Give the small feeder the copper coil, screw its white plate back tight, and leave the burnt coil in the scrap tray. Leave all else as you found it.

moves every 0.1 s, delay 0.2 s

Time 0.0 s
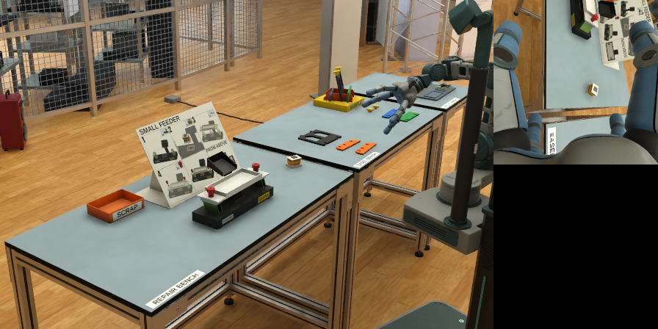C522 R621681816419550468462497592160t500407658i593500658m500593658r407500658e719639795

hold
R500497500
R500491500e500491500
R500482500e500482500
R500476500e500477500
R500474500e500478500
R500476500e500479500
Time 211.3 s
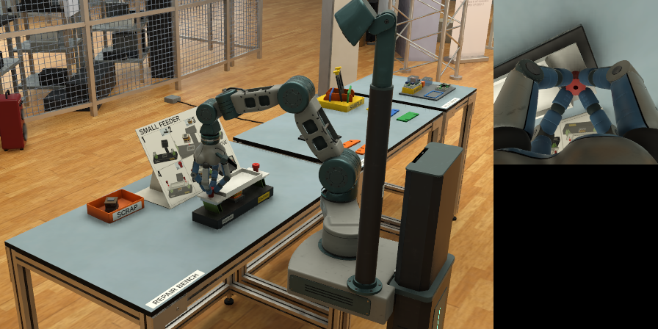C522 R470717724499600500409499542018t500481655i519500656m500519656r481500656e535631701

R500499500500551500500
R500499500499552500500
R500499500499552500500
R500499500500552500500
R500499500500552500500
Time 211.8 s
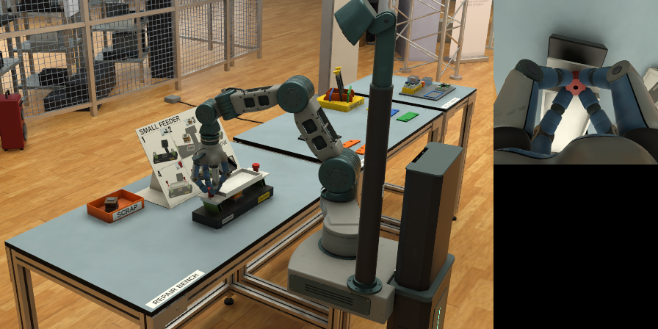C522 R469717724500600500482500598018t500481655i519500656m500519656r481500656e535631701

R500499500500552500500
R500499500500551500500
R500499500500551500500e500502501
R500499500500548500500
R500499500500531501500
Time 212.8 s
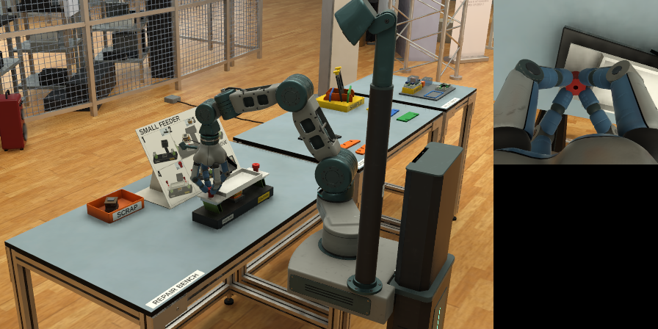C522 R469717724500600501590500543018t500481655i519500656m500519656r481500656e534630701

R500498500
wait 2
Rt500518490i469500480m500469480r531500480
Rt500499500i501500500m500499500r501500500
Rt500498500i502500500m500502500r498500500
Rt500496500i504500500m500504500r496500500
Rt500489501i512500500m500512500r489500500
Rt500473501i526500500m500527500r474500500
Rt500470501i531500500m500531500r469500500
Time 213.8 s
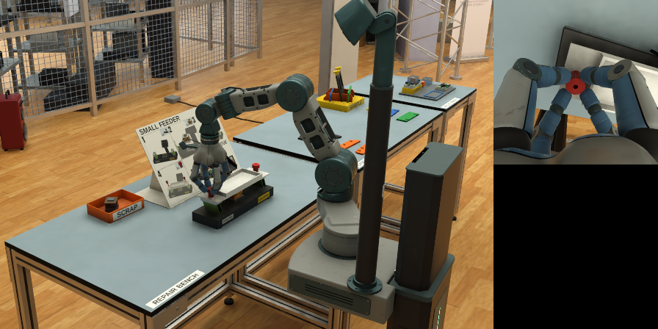C522 R469717724500600501590500543026t500477655i522500657m500523657r477500657e534630701

Rt500479501i523500500m500523500r477500500
Rr488500500
hold
Rt500499500
hold
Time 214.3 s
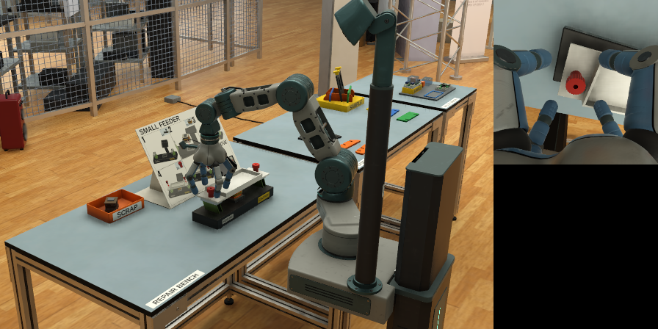C522 R469717724500600500591500542089t500446657i554500657m500554657r446500657e534630701

R500493500
R501480499500499501500
R502473498503497504500
R505475496507494508500
R507480495510491511500
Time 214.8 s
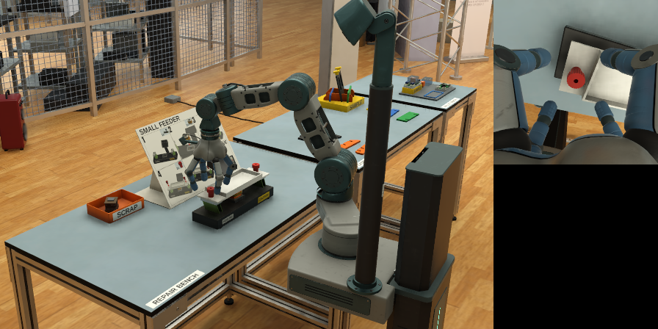C522 R470710724497600502590502544090t500446657i554500657m500554657r446500657e538628699

R508484495512490513500
R507486495512491513500
R507487495512491512500
R506487495513491511500
R507487495513491511500
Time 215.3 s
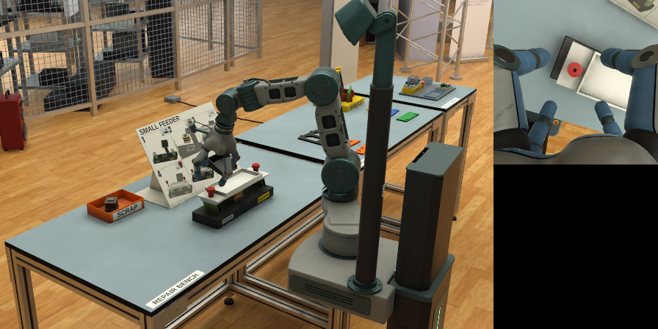C522 R473701722473594520580510560090t500446657i554500657m500554657r446500657e557622692

R507487495513491511500
R507488495514492510500
R506488495515492510500
R506488495515492510500
R506488496514493509500
